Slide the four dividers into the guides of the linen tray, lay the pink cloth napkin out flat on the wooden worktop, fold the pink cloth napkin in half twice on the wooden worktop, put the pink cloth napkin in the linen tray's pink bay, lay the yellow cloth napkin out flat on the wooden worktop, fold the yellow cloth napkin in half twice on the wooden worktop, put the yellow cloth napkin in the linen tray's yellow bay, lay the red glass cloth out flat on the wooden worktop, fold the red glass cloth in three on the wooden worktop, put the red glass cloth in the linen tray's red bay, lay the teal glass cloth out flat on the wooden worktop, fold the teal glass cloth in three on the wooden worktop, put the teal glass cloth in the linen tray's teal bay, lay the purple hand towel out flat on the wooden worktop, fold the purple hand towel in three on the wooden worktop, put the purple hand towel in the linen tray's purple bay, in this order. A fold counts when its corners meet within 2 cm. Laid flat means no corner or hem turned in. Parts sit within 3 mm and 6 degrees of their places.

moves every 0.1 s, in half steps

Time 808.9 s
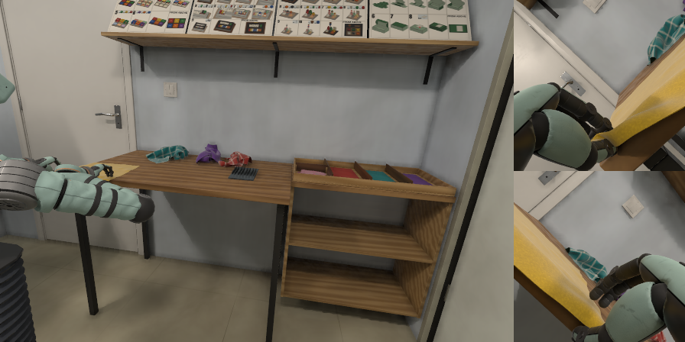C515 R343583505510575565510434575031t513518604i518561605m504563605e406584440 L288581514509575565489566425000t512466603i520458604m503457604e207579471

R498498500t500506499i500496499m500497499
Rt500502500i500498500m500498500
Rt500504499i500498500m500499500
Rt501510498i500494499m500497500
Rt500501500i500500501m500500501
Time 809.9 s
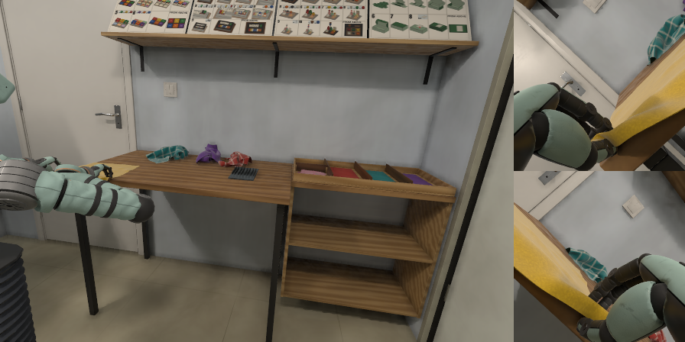C515 R343584505510575565510434575020t513524604i518557605m504558605e406584440 L288581514509575565489566425000t512466603i520458604m503457604e207579471

hold
Rm500501500
hold
Rt500501500i500499500m500499500
Rt500503500
R500496500t500501500i500500501
R500494500t500501500i500498500m500499500
R500494500t500507498i500495499m500497499
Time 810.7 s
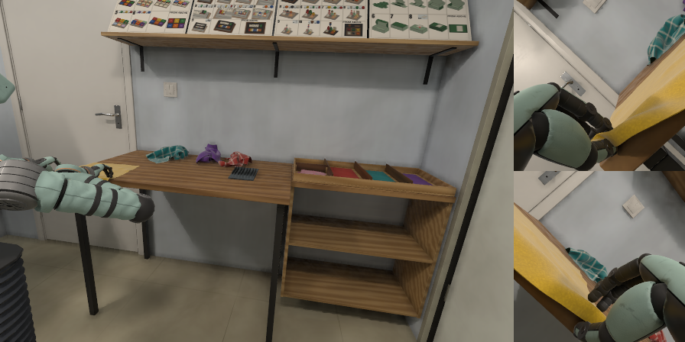C515 R343584505510575565510434575023t513522605i518558606m504558605e406584440 L288581514509575565489566425000t512466603i520458604m503457604e207579471

R500494500t500503500i500495500m500497500
R500492500t500503500i500495500m500496500
R500492500t499501501i500496501m500496501
R500494500t500503500i500496500m500495500
R500494500t500504500i500496500m500495500
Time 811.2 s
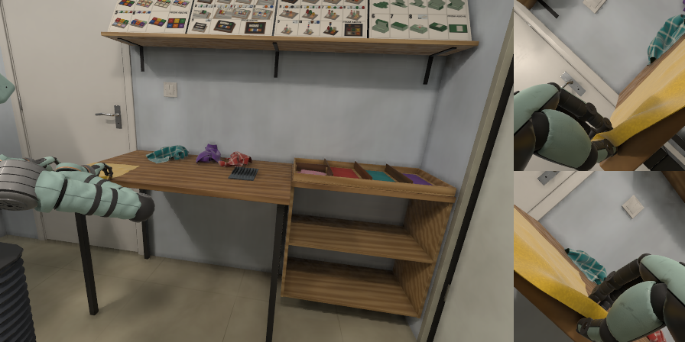C515 R343583506510575565510434575012t513527604i518551606m504552606e406583441 L288581514509575565489566425000t512466603i520458604m503457604e207579471

R500494500t500504499i500495498m500498499
R500494498t501511496i499491496m500497498
R500492498t502518493i499487495m500494497
Rt502516493i499489496
hold
